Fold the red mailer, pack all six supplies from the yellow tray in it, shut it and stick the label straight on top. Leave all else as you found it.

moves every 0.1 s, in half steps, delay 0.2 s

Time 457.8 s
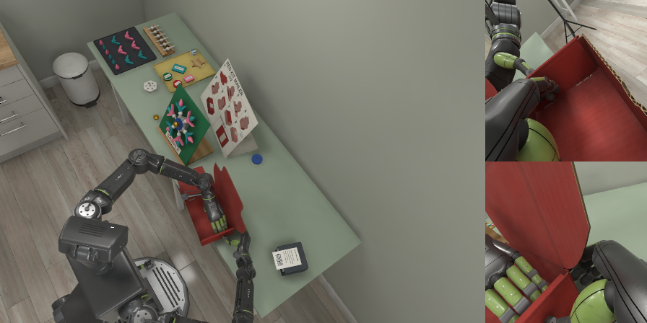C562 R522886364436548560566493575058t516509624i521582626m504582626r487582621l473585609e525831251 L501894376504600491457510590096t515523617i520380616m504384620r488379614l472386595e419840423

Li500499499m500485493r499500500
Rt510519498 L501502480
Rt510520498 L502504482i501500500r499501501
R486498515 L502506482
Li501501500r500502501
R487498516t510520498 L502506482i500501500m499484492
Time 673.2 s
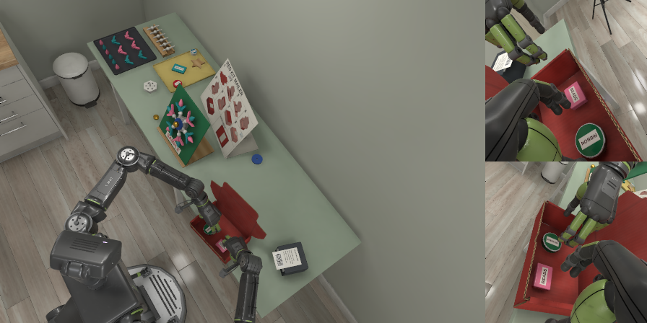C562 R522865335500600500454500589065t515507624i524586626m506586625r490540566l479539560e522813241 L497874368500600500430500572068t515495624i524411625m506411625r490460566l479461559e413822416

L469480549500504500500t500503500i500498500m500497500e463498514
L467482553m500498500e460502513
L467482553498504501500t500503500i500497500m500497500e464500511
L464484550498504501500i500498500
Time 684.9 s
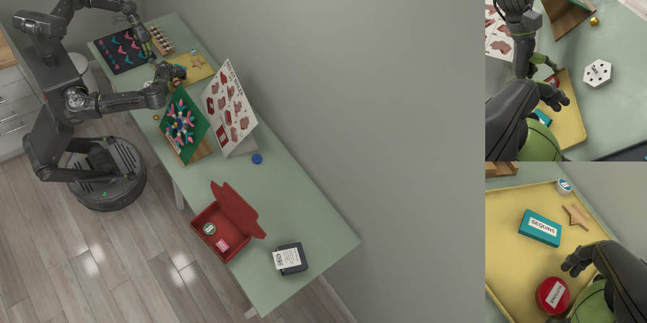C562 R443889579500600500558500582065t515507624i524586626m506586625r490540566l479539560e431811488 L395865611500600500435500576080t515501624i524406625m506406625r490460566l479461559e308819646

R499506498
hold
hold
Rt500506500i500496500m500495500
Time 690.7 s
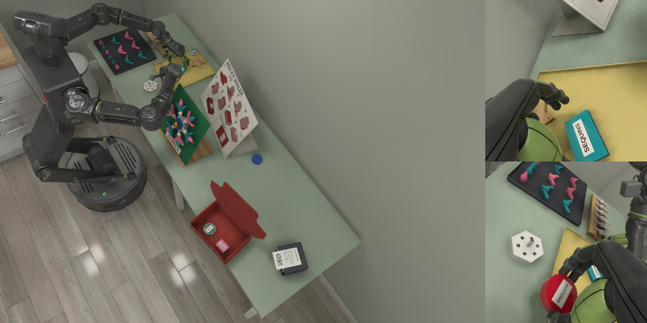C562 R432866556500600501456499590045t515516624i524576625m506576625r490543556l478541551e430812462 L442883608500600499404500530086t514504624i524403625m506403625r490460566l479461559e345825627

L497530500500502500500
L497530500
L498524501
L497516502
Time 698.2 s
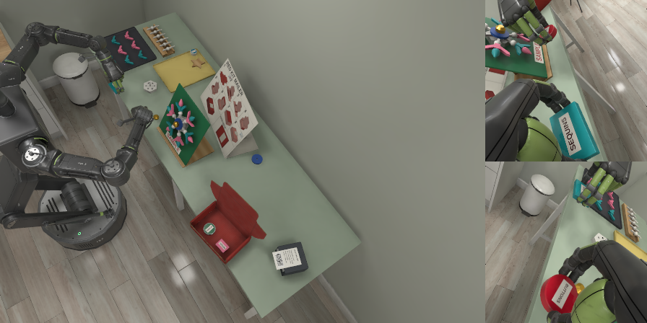C562 R408866488500600501456499590045t515516624i524576625m506576625r490543556l478541551e407812393 L370865543500600499435501576070t515495625i524411625m506410625r490457556l478458551e283820577

Lt501486499i500507500m499507500 B500443501
L500498497 B501440501
B501438501
B500436501
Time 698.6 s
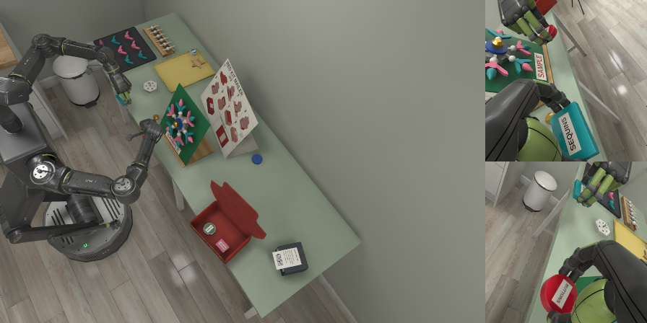C562 R421865469500600501455499590045t515516624i524576625m506576625r490543556l478541551e420812375 L382865524500600499435501576070t515495625i524411625m506410625r490457556l478458551e295820558

B500434501
B500432501
B500431501
B500431501
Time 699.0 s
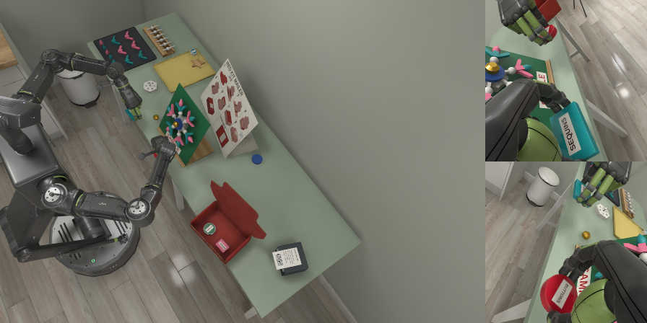C562 R437866447500600501455499589045t515516624i524576625m506576625r490543556l478541551e436812353 L398865502500600499435500576070t515495624i524411625m506410625r490457556l478458551e311820535

B501431501
B501432501
B500433501
B500434501
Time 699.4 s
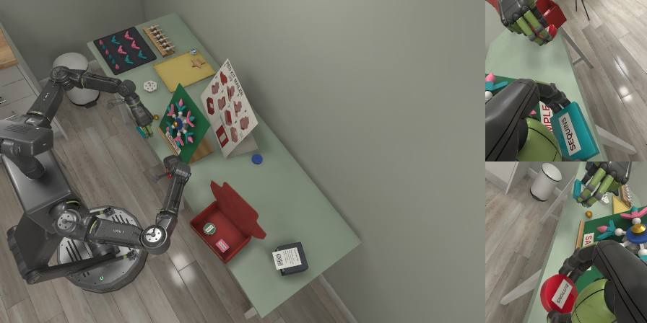C562 R454865422500600501455499589045t515516624i524576625m506576625r490543556l478541551e453812328 L415865477500600499434500575070t515495624i524411625m506410625r490457556l478458551e328820510

B500436501
B500439501
B500442501
B500445501
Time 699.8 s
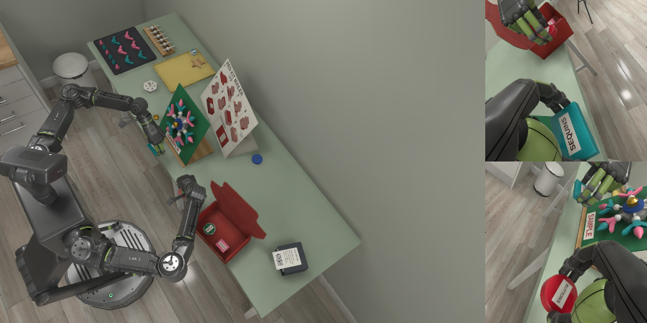C562 R470866399500600501455499589045t515516624i524576625m506576625r490543556l478541551e470812305 L431865454500600500434500575070t515495624i524411625m506410625r490457556l478458551e344820487

B500448501
B501452501
B501457501
B500462501
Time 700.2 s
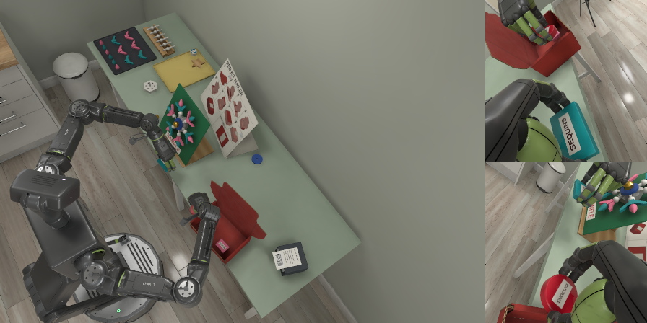C562 R484866379500600501454499589045t515516624i524576625m506576625r490543556l478541551e484812285 L445865434500600500434500575070t515495624i524411625m506410625r490457556l478458551e357820467

B500466500
B500471500
B500476500
B500482501
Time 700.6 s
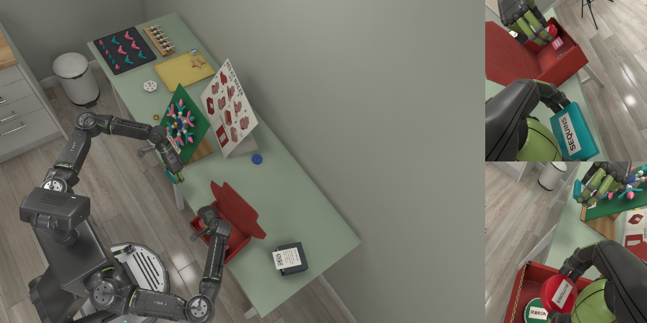C562 R494866366500600501454499589045t515516624i524576625m506576625r490543556l478541551e494812272 L455865420500600500434500575070t515495624i524411625m506410625r490457556l478458551e367820453

B500488500
B500493500
B501495500
B504487500
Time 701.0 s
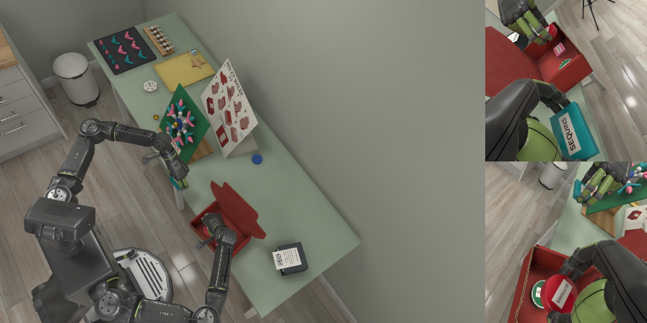C562 R499866359500600501454499589045t515516624i524576625m506576625r490543556l478541551e499812265 L460865413500600500434500575070t515495624i524411625m506410625r490457556l478458551e372820446

B509473500
B514459501
B517452500
B517450500
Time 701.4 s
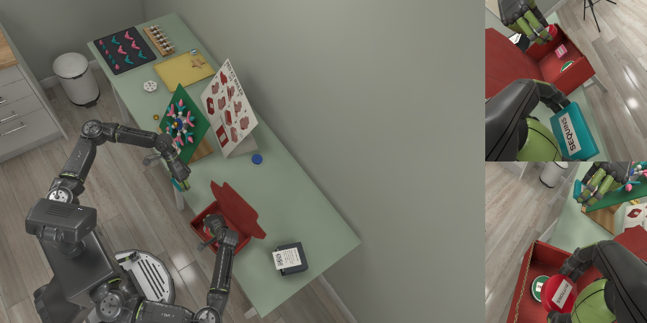C562 R502865357501600500454500589045t515516624i524576625m506576625r490543556l478541551e504812261 L463865411501600499434501575070t515495624i524411625m506410625r490457556l478458551e377820442

B515455500
B511465501
B507480500
hold
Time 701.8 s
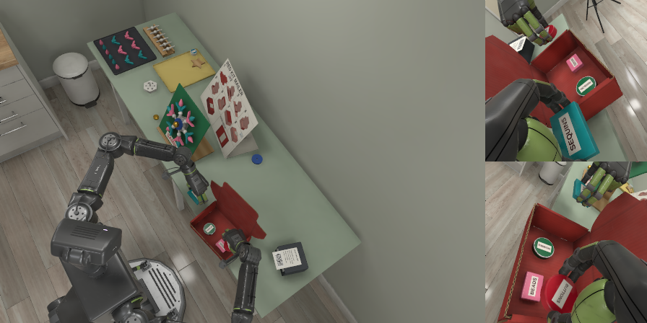C562 R523866342499600501454499589045t515516624i524576625m506576625r490543556l478541551e522812248 L484865396499600500434500575070t515495624i524411625m506410625r490457556l478458551e394820429

Rt502515497
hold
hold
hold
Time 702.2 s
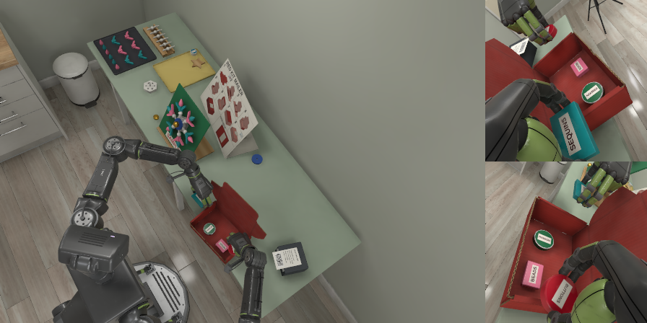C562 R525865340500600501454499589045t515516624i524576625m506576625r490543556l478541551e526812246 L486865394500600499434500575070t515495624i524411625m506410625r490457556l478458551e398820426

hold
Lt500486500m500506500
hold
hold
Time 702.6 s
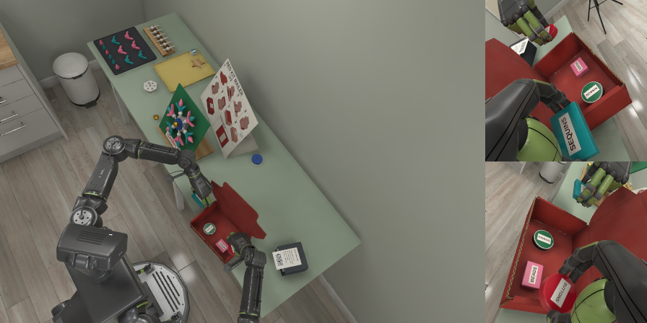C562 R526866339500600501454499589044t516517624i524577625m506575625r490543556l478541551e526812245 L487865394500600499434500575070t515495624i524411625m506410625r490457556l478458551e399820426

hold
R495504511502494499500
R492508523502488496500
R489514540502480496500
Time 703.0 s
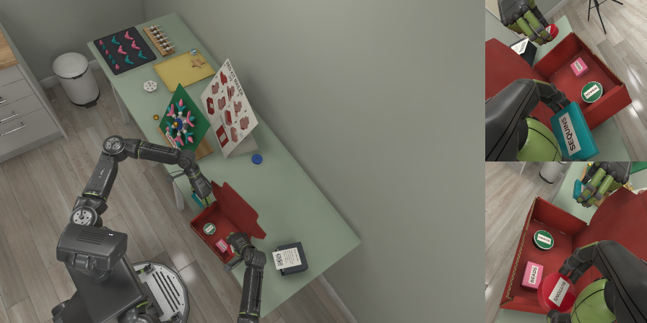C562 R525866339500600501454499589043t516517624i524577625m506574625r490543556l478541551e526812245 L486865394500600499434500575070t515495624i524411625m506410625r490457556l478458551e399820426

R488518555504474495500
R486522559504472495500
R485522552504476495500
R489530537504482495500e499516550
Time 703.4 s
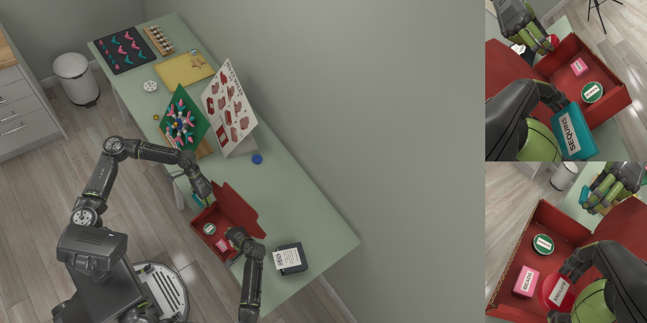C562 R524869348502600503442499581043t516517624i524577625m506574625r490543556l478541551e527815255 L486865394500600500434500575070t515495624i524411625m506410625r490457556l478458551e399820426

R496538522502490496500
R499546513502496499500
R500550507502498499500
R500550503t500514498m501495499
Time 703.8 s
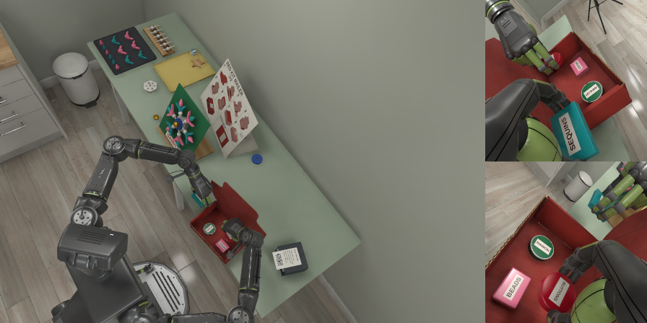C562 R522876357505600505431500573043t516517624i524577625m506574625r490543556l478541551e527819266 L486866394500600499434500575070t515495624i524411625m506410625r490457556l478458551e399820426

R498546501
R499540498e499518508
R499534498
R499522498
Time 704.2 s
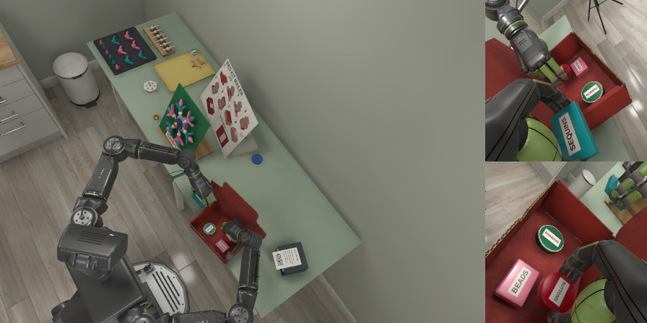C562 R522887358505600505430500572044t515517624i524577625m507574625r490543556l478541551e527825268 L486865394500600499434500575070t515495624i524411625m506410625r490457556l478458551e399820426

R500514497
R500506497
hold
hold
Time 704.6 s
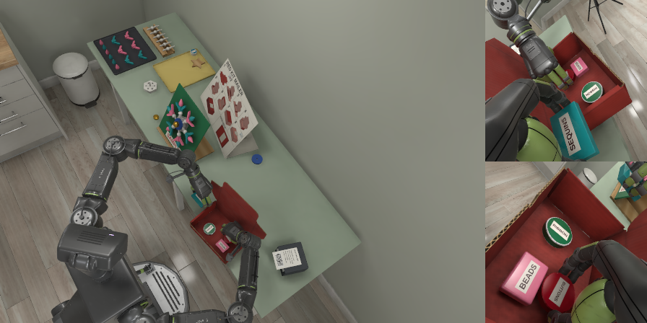C562 R522893359505600505431500572044t515517624i524577625m507574625r490543556l478541551e527827269 L486865394500600499434500575070t515495624i524411625m506410625r490457556l478458551e399820426

Rt501507499i499496499m500497499
Rt501500500i500499500m500499500
Rt500498500i500502500m500502500
Rt500496500i500504500m500505500
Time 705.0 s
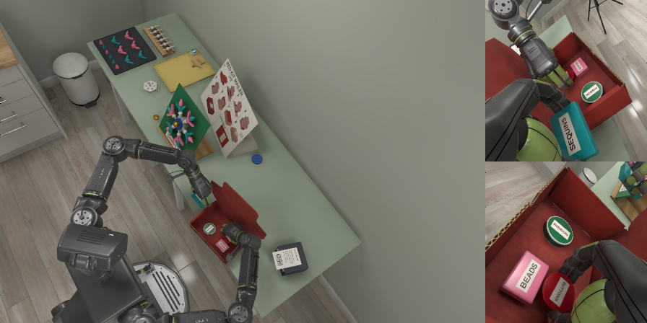C562 R522893359505600505431500572044t515517624i524577625m507575625r490543556l478541551e527828269 L486865394500600499434500575070t515495624i524411625m506410625r490457556l478458551e399820426

Rt499493500i500508500m500510500r500499502l500499501
Ri500506500m500508500r500496503l501497503
Rt500497500i500503500r500499505l500498505
Rr500499503
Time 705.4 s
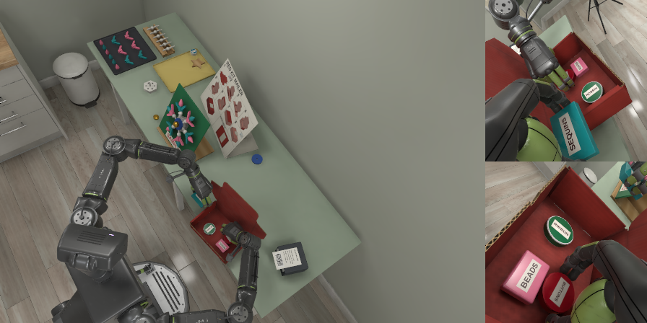C562 R522893358505600505431500572057t515511624i524583625m507582625r490542557l478541552e527828269 L486865394500600499434500575070t515495624i524411625m506410625r490457556l478458551e399820426

Rr500501505l500500502
Rl501500502
R499498498
Rr500500502l500500502
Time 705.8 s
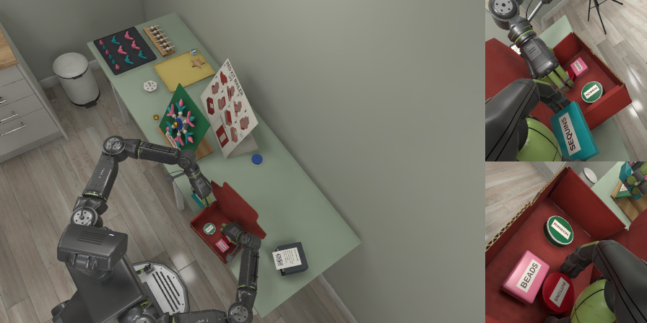C562 R522893358505600505431500572061t515509624i524585625m507585625r490541562l478539556e527828269 L486865394500600499434500575070t515495624i524411625m506410625r490457556l478458551e399820426

Rl500500502
R499494498
R499488498r500499501l500500501
R499476498
R497468500
R496462498
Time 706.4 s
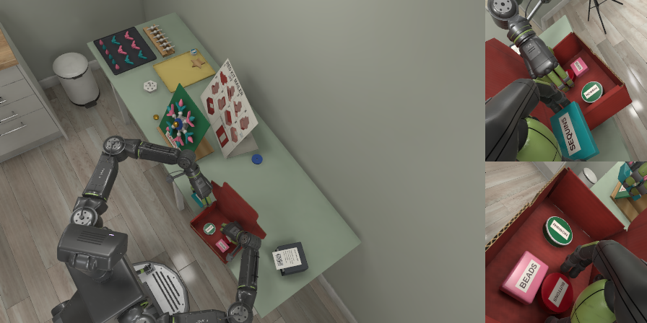C562 R522892359505600505431500572061t515509624i524585625m507585625r490541565l479539559e527827269 L486865394500600499434500575070t515495624i524411625m506410625r490457556l478458551e399820426

R498460494 L500498497
R500456493498500501500e500476497 L506498491502500499500
R498458494e500476497 L514500482503500498500
R497458492e500478497 L525504473504498495500
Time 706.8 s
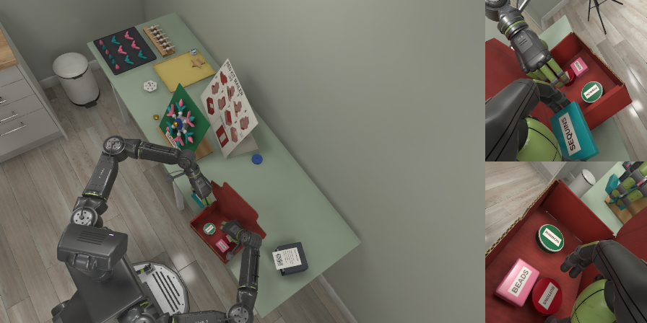C562 R522885358505600506431500572061t515509624i524585625m507585625r490540566l478539559e527824268 L486865394500600499434500575070t515495624i524411625m506410625r490457556l478458551e399820426

R496462488498500501500e501484494 L535512463505498494500
R495458486500504503500e501480487 L543510457507496493500
R494464482500506503500 L546512455509496491500
R496474473497510502500 L546514455509498491500
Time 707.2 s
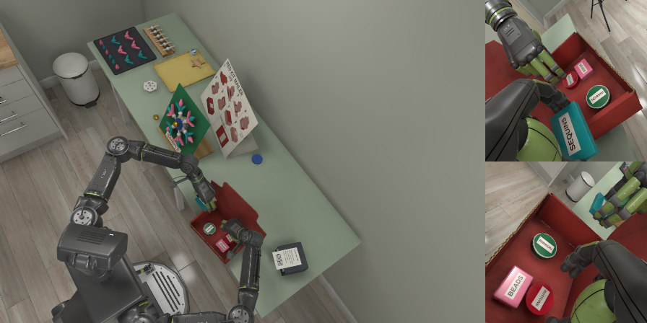C562 R522876357505600504431500572061t515509624i524585625m507585625r490540566l478539559e527819266 L492867389503600502433500574070t515495624i524411625m506410625r490457556l478458551e403820425

R497476465498514501500 L546514455507498493500
R498480460500516503500 L540518459507496493500
R500482458498518504500 L530526466505498494500
R498484460498518504500 L521536478504500495500
